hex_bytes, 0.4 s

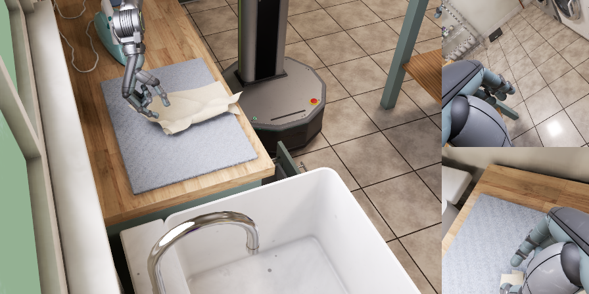R -201 915 1002, 68 66 -31, -71 50 -50, 14, tips 18 33 148, 18 78 150, 8 52 88, -12 48 78, -25 47 71. L 705 873 1314, 0 100 0, -34 0 94, 114, tips 18 13 147, 25 -124 148, 5 -124 149, -15 -125 145, -33 -123 122. Camera 1879, -2 73 68, 100 3 0

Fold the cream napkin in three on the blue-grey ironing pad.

7509069D78AA7AE802E1D8008008008008008008008008008008008008008008008047FA803800800801000800800800800800800800800800800800800800800800
